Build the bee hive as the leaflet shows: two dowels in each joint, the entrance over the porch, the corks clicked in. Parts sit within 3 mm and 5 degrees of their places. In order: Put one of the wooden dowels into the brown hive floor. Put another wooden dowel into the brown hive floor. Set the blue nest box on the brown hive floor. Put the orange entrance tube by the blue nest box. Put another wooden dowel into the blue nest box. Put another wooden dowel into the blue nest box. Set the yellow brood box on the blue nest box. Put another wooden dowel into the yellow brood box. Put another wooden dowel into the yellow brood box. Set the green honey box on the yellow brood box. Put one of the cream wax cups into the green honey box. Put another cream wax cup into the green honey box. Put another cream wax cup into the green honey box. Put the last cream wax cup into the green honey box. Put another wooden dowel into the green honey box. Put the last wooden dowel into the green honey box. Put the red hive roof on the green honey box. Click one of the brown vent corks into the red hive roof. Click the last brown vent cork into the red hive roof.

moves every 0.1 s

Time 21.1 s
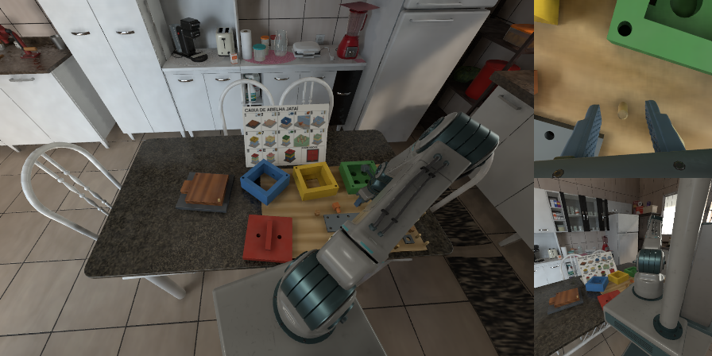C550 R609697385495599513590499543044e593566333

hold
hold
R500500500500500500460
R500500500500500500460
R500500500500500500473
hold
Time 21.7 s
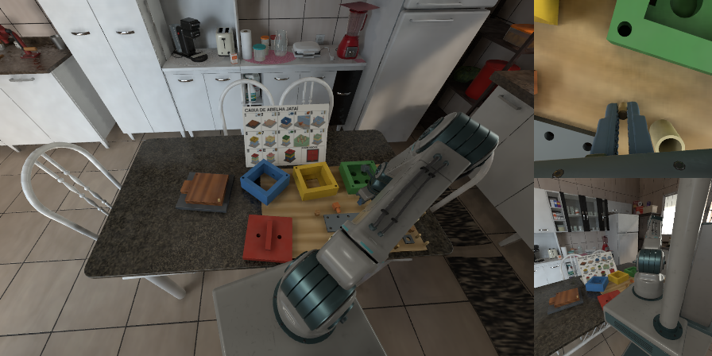C550 R609697385495599513591499543008e593566333

R500495500
R499487500
R493478501
R482473504
R469473507
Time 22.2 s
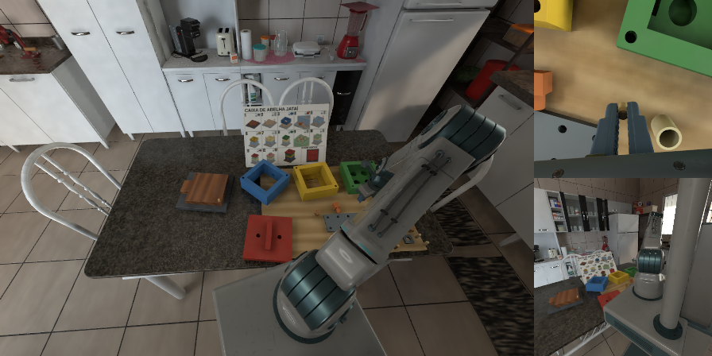C550 R606690386495599513591499543008e590560332

R457475509
R448479510
R444482511
R443486512
R443488512
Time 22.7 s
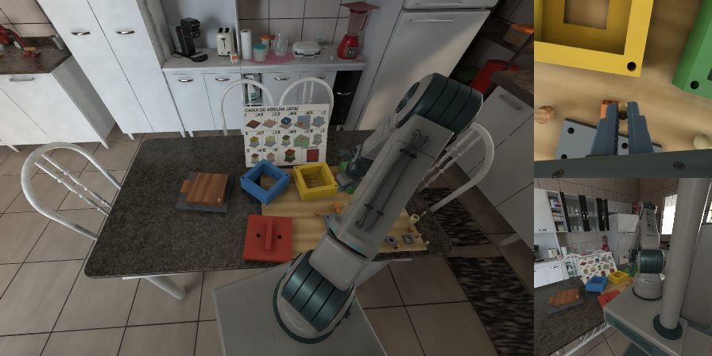C550 R581680392495599513590499543008e573549337

R443490512
R443490512
R442492511
R442492511
R442494511
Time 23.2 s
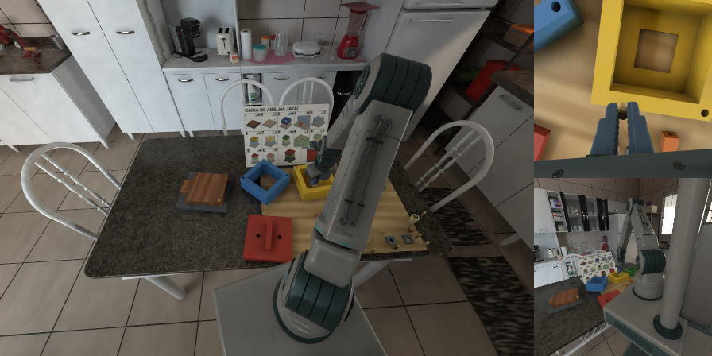C550 R551675398495599513591499542008e553543343

R443494512
R443495513
R443496512500501500500
R442497512
R442497512
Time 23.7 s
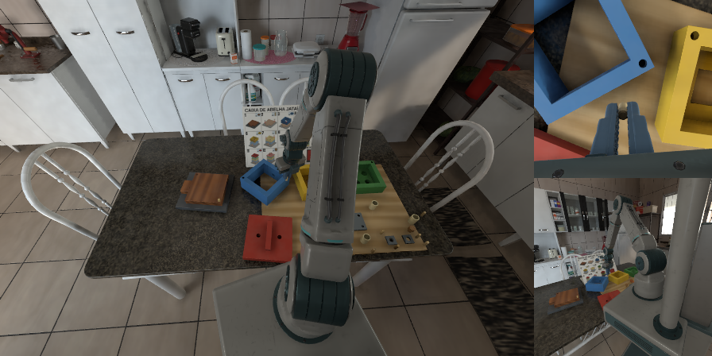C550 R522673404495599513591499542008e533543348

R441497512
R442498512
R442499512
R442500512
R442500512
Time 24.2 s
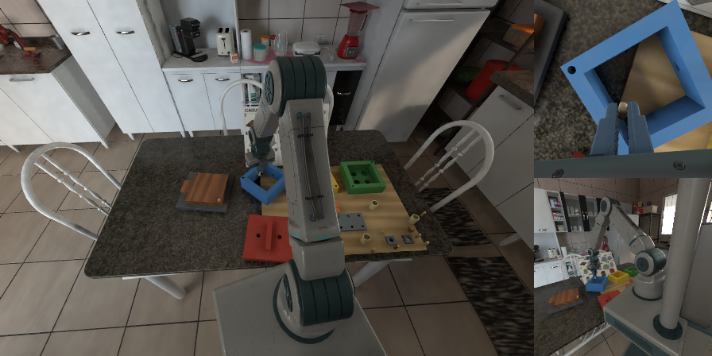C550 R493672411495599513591500542008e514546350

R442500512
R442501512
R442502512
R442503512
R442503513e471524506
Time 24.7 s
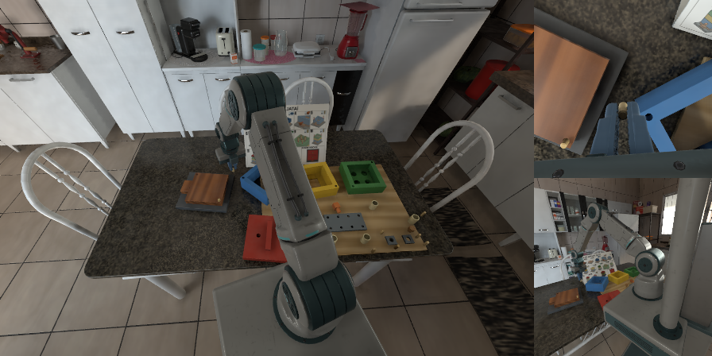C550 R463672417495599512591500542008e497555352

R441505512
R442506512
R442508512
R443509512501500501500
R447512511
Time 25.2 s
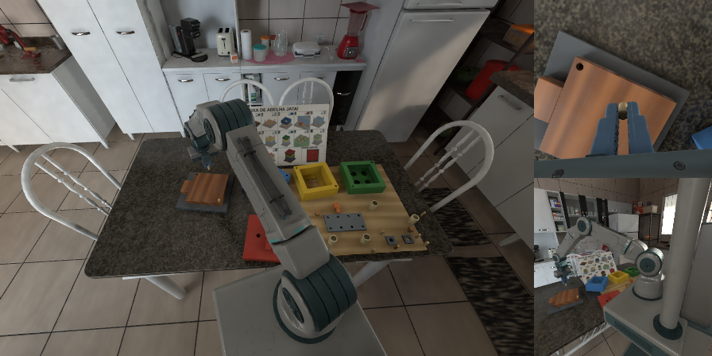C550 R434676423494599512591500542008e481572355

R454515509
R466516507
R480515504
R491511502
hold
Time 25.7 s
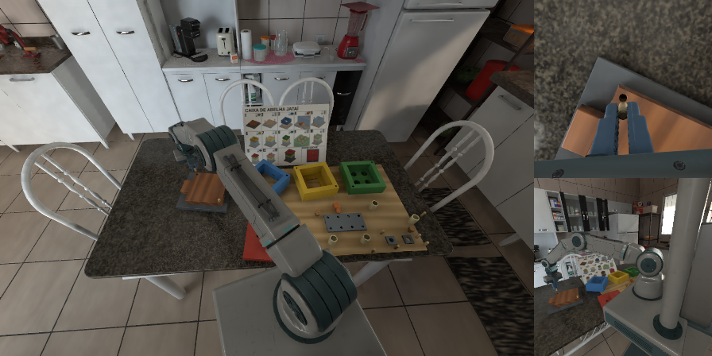C550 R419683427494599513591500541008e472589356

hold
hold
hold
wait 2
R501499501
hold
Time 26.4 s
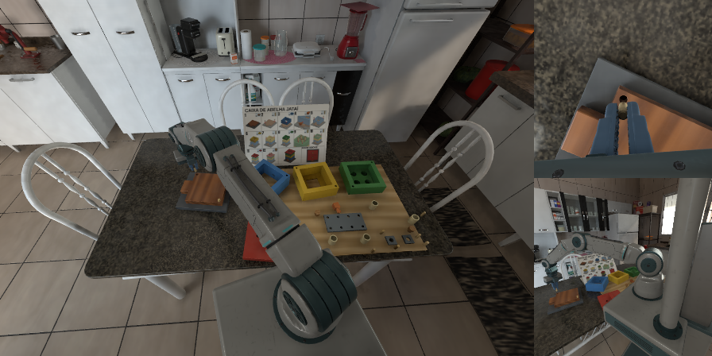C550 R419683427494599513591500542008e472589356

hold
hold
R500506500499500500500
R499512500
R500515500
R500513500
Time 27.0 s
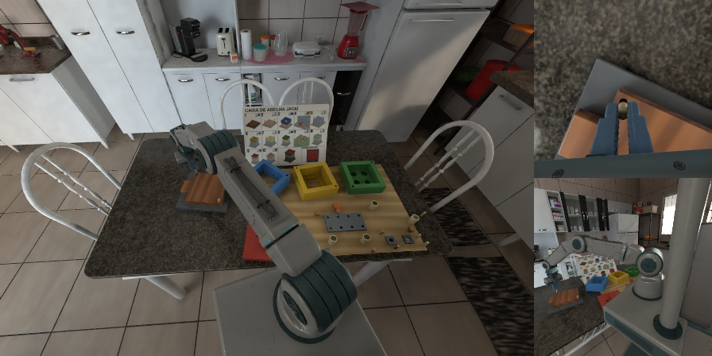C550 R419687427494599512591501542008e472593357

R500509500
R500508500
R500508500
R501508500
R500507500
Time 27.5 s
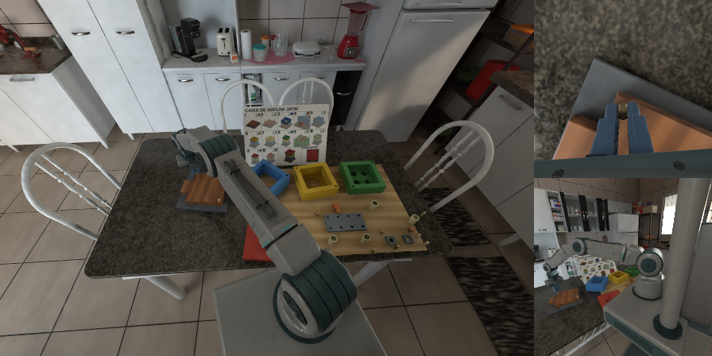C550 R419691427494599512591501542008e472596357

R500507500
hold
hold
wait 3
R500501499
hold
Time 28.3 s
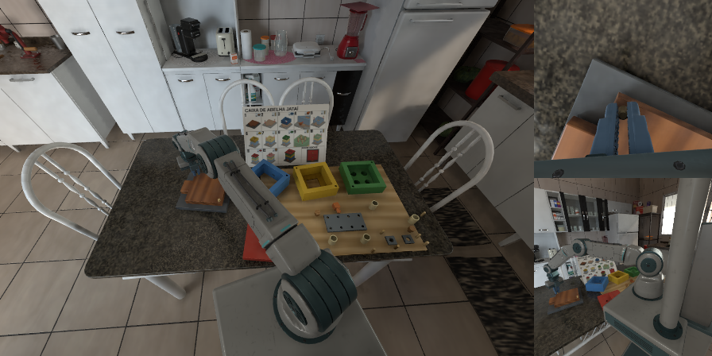C550 R419693427493599512591501541008e471597357

hold
R500502500500500499536
hold
R500501500
hold
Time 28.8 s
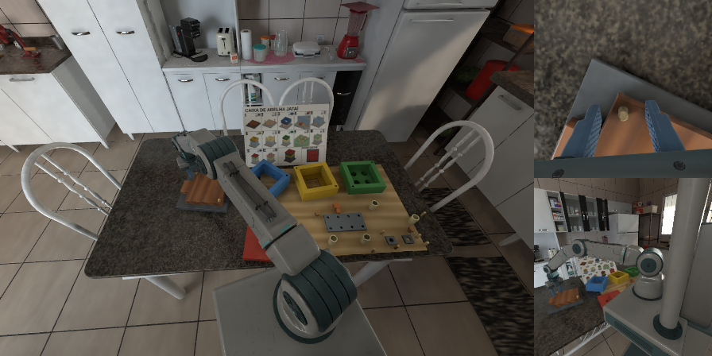C550 R419693427494599512591500541044e471598357

R500494500
R500486500500500501500
R503480500500501501500
R508479500499504500500
R516482500499508500500
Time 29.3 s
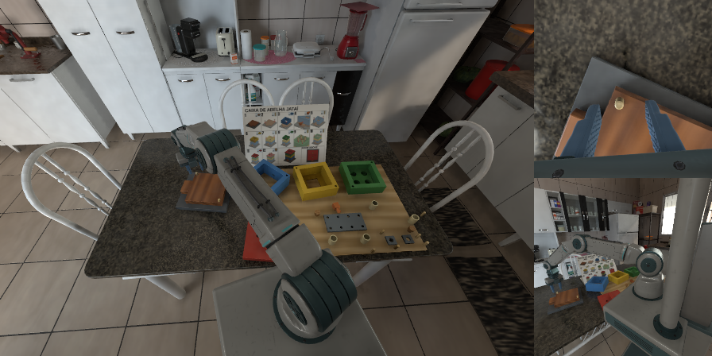C550 R421686427494599512592501538044e472592357

R524483501499512500500
R532485501498515499500
R538486500498518499500
R542489500497520499500
R545489500497520500500
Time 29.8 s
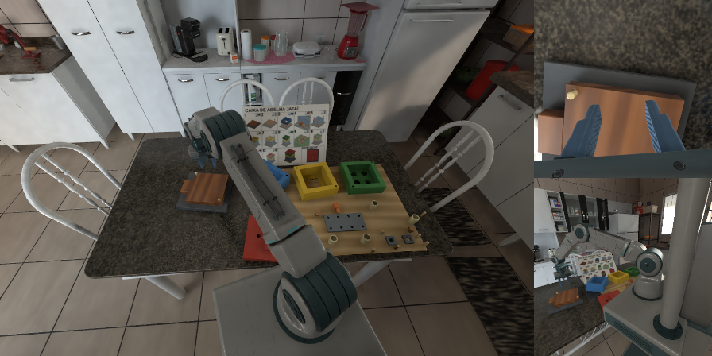C550 R439679427498600510600501510044e478578356

R544492500497520500500
R544493500498520500500
R543494500498520499500
R544494500497521500500
R544496500497521500500
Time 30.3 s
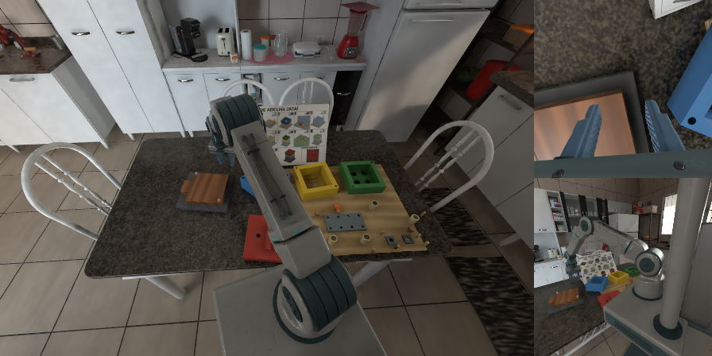C550 R460676426500600506597501474044e487568356

R545497500497520500500
R544497500498520501500
R544498500498520501500
R541500500498519501500
R536502500498517501500
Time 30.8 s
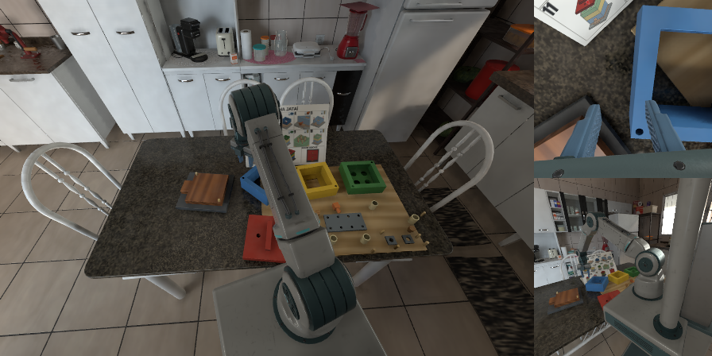C550 R482675426500600502582501443044e496563358

R527503500498513501500
R519504500499509500500
R510504500499505500500
R503502500500502500500
hold
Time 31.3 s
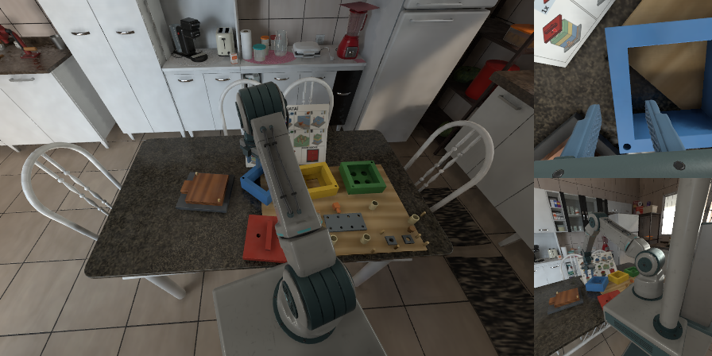C550 R489677426499600500575501434044e500563359

hold
R500500500
R500501500
R500506500
R500512499
R500518499
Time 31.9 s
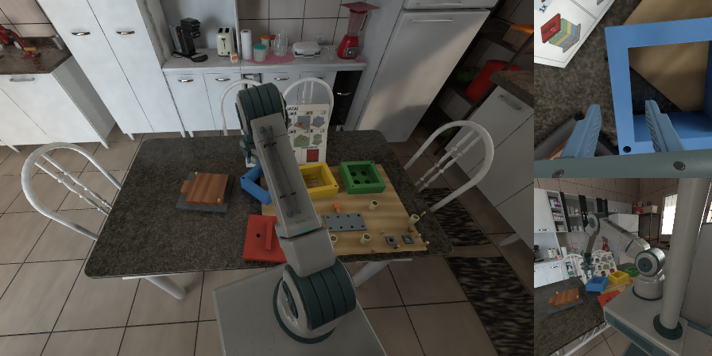C550 R489679426499600501575501434044e500564360

R500521500
R500522500
R500522500
R500519500
R500516500
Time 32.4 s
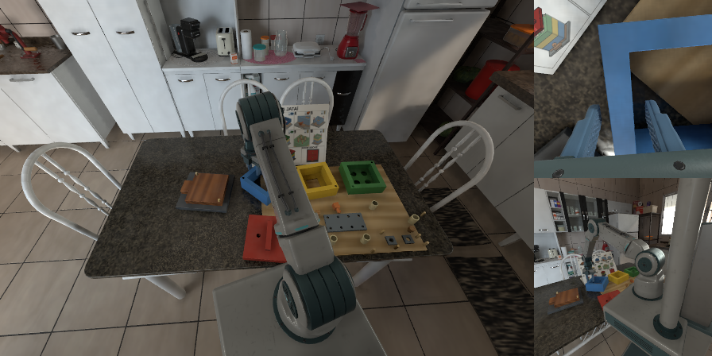C550 R489690426499600500575501434044e499571363

R500513500
R500510500
hold
R500501500
hold
hold
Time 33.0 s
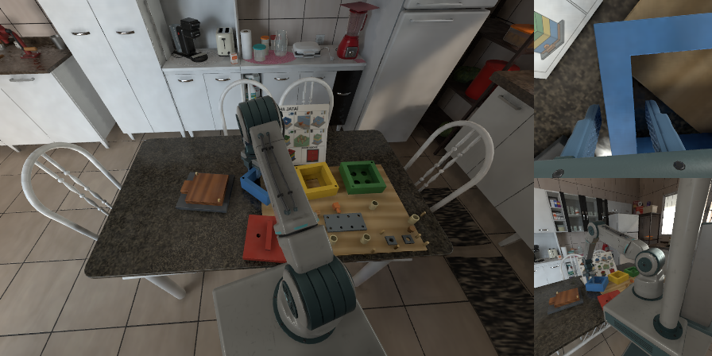C550 R488694426499600500575501434044e499574364

hold
R500500500499501500460
R500500500499501500460
R501500500500500500460
hold
R501496499
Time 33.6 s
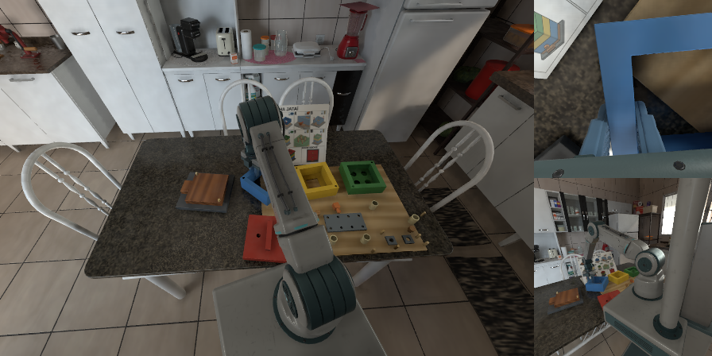C550 R489694426499600500575501434022e499574364

R500488499500499500500
R498482499500497500500
R495482497500494499500
R492485493499491499500
R489486492499487499500
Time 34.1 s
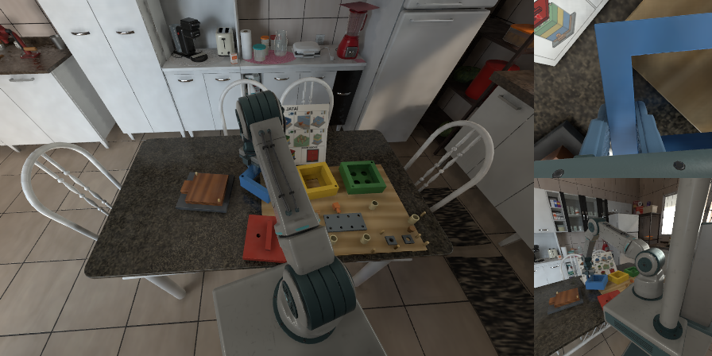C550 R487688425499600501580501440022e499569362

R487487490499483499500
R485489489499481499500
R483490488499481499500
R483491488499480499500
R483492487499480499500
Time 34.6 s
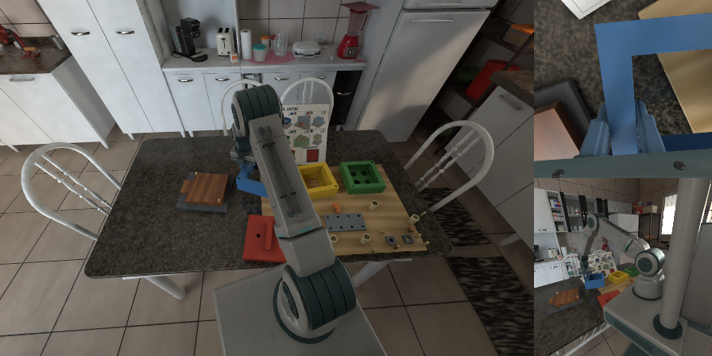C550 R479683420499600500595501468022e497564359

R483493487499480499500
R483493487499480499500
R483493488499480499500
R483493488500480499500
R482494488500480499500
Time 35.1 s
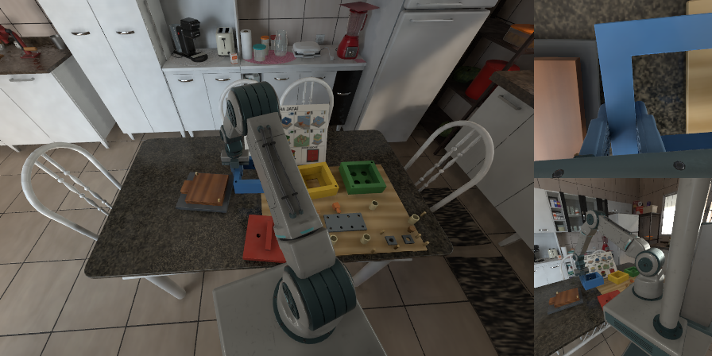C550 R470680413500600499600500504022e496561356

R482495487500481499500
R483495487500480499500
R483495488500480499500
R483495488500480499500
R482496488500480499500
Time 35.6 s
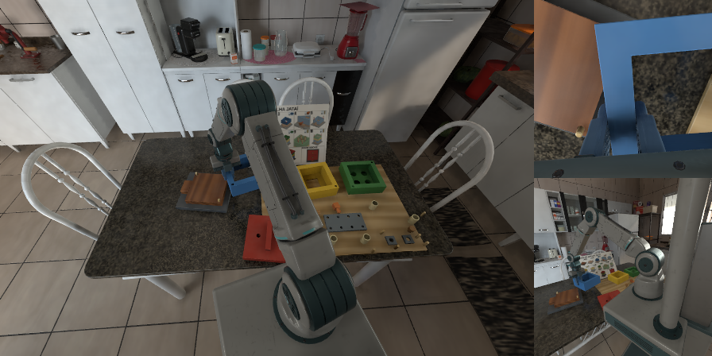C550 R461678407500600500592500539022e494559354

R482496487500480499500
R482496488501480499500
R482496488501481500500
R482496488500481500500
R483497488500480499500
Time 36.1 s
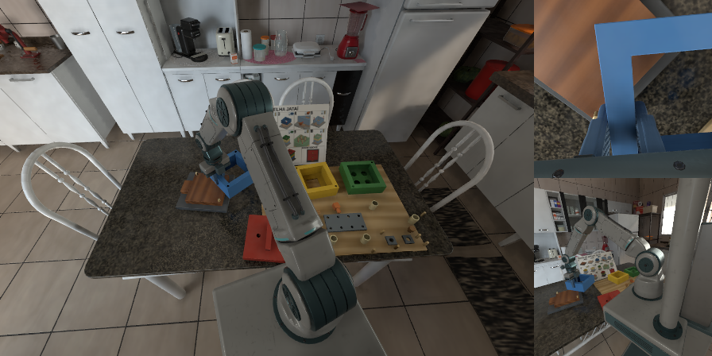C550 R452677401500600500573500568022e492558352

R482497488501480499500
R482498487501480499500
R482497487501480500500
R482498488501480500500
R482498488501480500500
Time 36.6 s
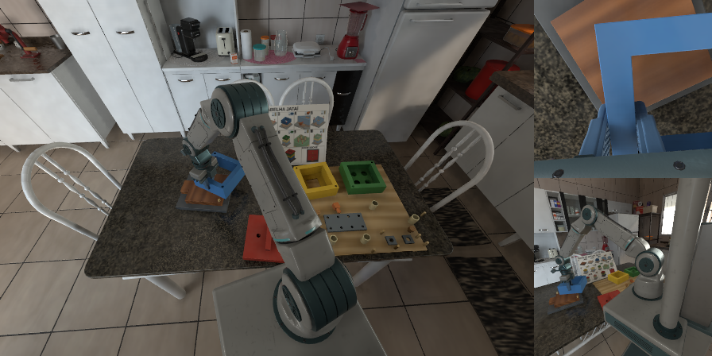C550 R443677395500600500544500590022e489558351

R482499488501480499500
R483500489501482499500
R485501490501484500500e498505502
R488501492501487500500e500505503
R494501496501491500500e499503502
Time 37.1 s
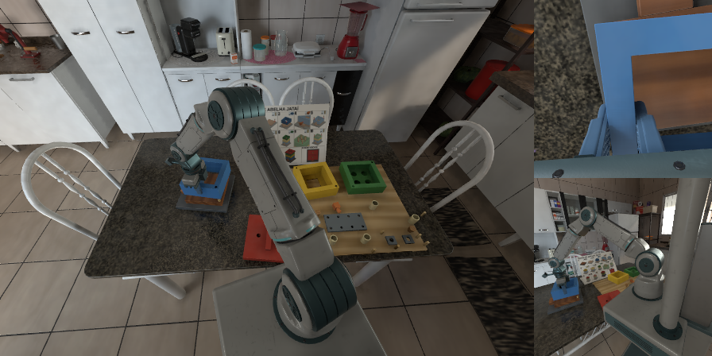C550 R435677390500600500515500599022e488561352

R496501498501495500500e497501499
Re498500499
hold
hold
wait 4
R501497500
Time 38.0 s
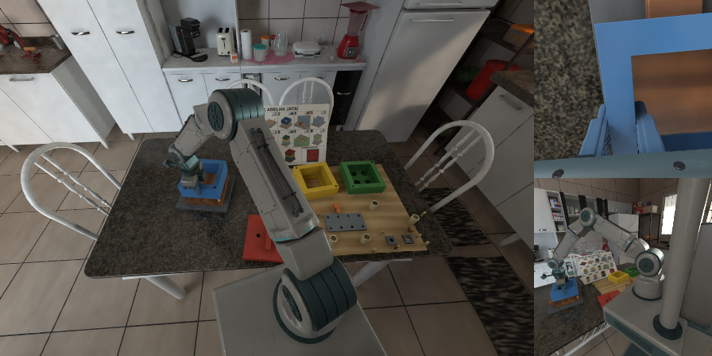C550 R433678390500600500511500599022e487561352

hold
hold
hold
R500503500501499500500
R500507500
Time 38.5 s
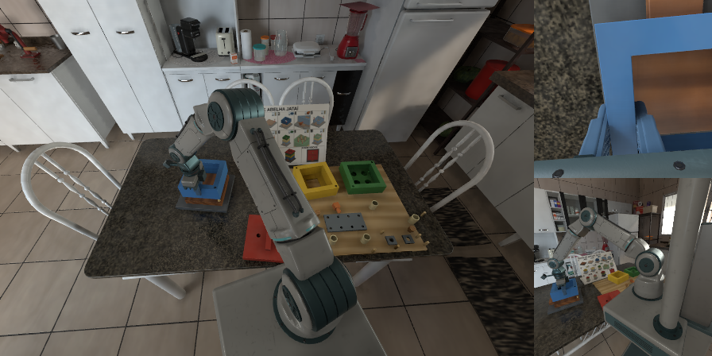C550 R434679390500600500510500600022e487561352

R500509500
R500506501
R500505500
R500504500
R500505500
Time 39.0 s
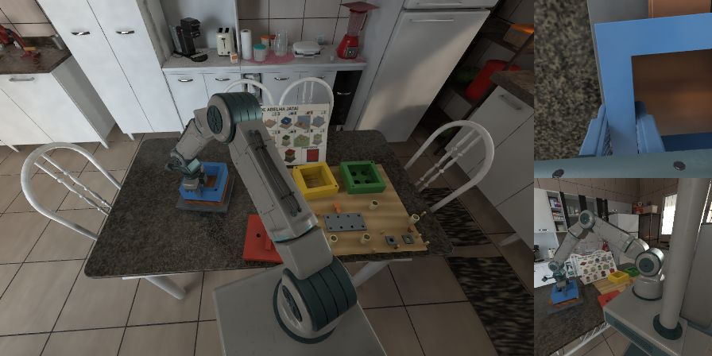C550 R434683390500600500510500600022e486564353

R500505500
R500505500
R500505500
hold
hold
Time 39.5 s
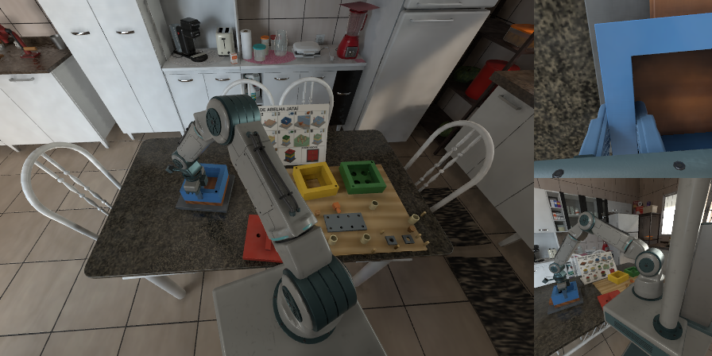C550 R433685390500600500510500600022e485566354

hold
hold
R500500500500500500522
hold
hold
hold
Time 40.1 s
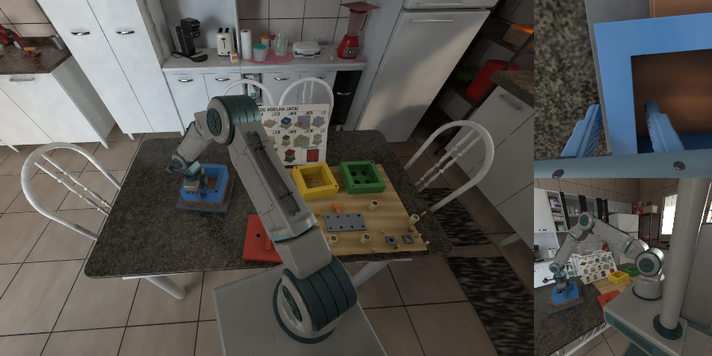C550 R433685390500600500510500600044e485566354

R500495500
R500486500
R500476500
R501471500
R506472500
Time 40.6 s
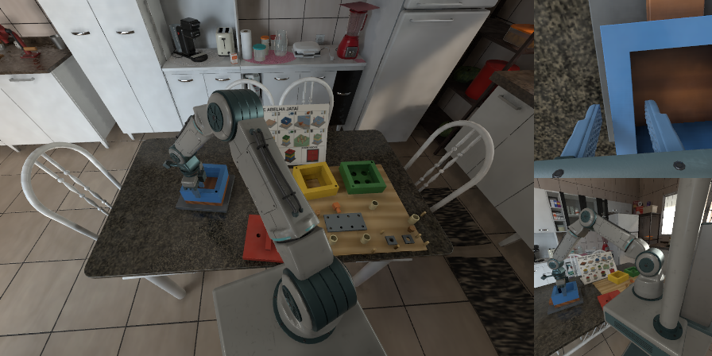C550 R433677390500600500510500600044e487561352

R516479500500502500500
R530485500500505500500
R544490499500509500500
R554493498500512500500
R559497498500514500500
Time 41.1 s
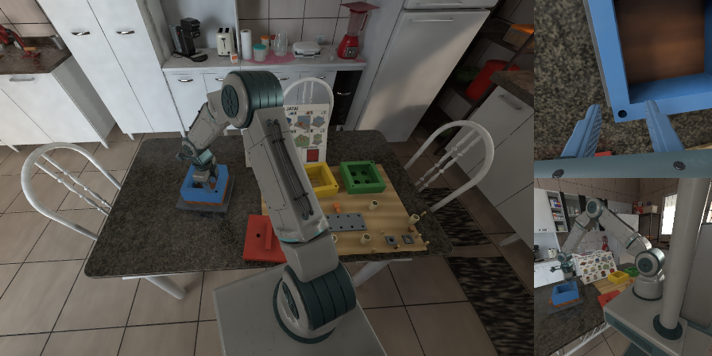C550 R450670389500600501521499598044e498550349

R560499498500514500500
R560501498499514500500
R560502498499515500500
R560503498500515500500
R560504497500514500500
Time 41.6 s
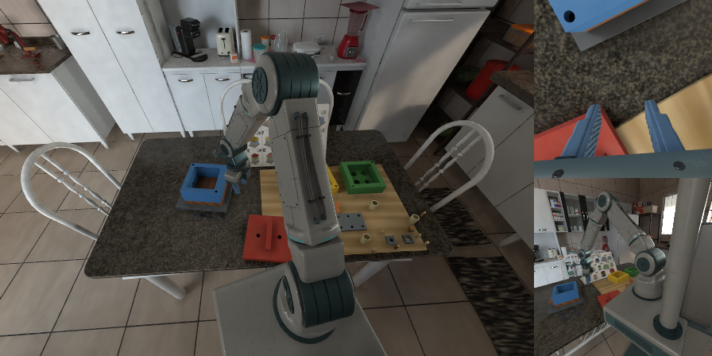C550 R480671388500600501545499589044e512542346

R560504497500514500500
R561505498500514500500
R560506498500514500500
R559506498499514500500
R559507498499515499500
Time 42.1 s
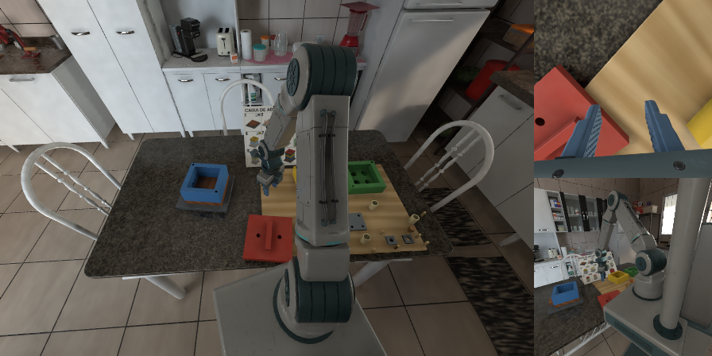C550 R510674386499600501565500576044e527540345

R560507498500515499500
R560508497500514500500
R559508498500514500500
R560509498500514500500
R559510498500514500500
